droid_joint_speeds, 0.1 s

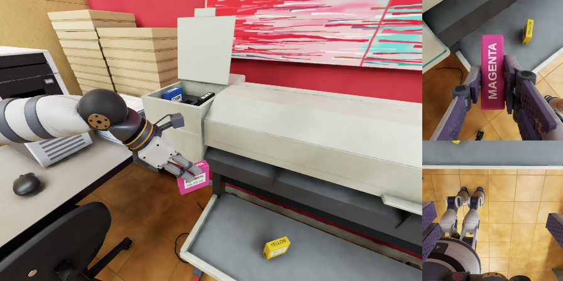R joints 169 38 66 85 -45 -111 45, 345 -220 653, 0 0 -100, 0 -100 0, 120. L joints 136 84 71 136 88 60 17, 381 233 412, 46 -34 -82, -60 -80 0, 25. Torso joints 403. Camera 127 40 711, 74 37 -56, 45 -89 0

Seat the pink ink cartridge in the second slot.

[0.00, 0.00, 0.00, 0.00, 0.00, 0.00, 0.00, 0.00, 0.34, 0.01, 0.25, -0.21, 0.33, 0.47, 0.13, 1.00, 0.000]
